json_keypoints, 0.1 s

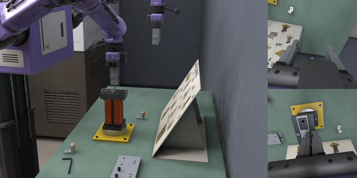R 364 29 216, 0 0 -100, -17 98 0, 8. L 461 337 331, 0 -1 -100, -12 99 -1, 72. Base. Camera 788 -1147 593, -27 91 -31, 96 28 0
{"right": {"points": [364.3, 28.7, 335.7, 366.7, 14.9, 215.7, 362.0, 42.1, 215.7]}, "left": {"points": [461.1, 337.7, 450.6, 455.0, 382.5, 330.4, 466.4, 291.6, 330.8]}, "base": [0.0, 0.0, 0.000]}

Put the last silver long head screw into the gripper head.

{"right": {"points": [364.4, 28.6, 325.6, 366.3, 18.6, 205.6, 362.7, 38.7, 205.6]}, "left": {"points": [461.3, 337.5, 450.6, 455.1, 382.4, 330.4, 466.5, 291.5, 330.8]}, "base": [-0.1, 0.0, 0.000]}
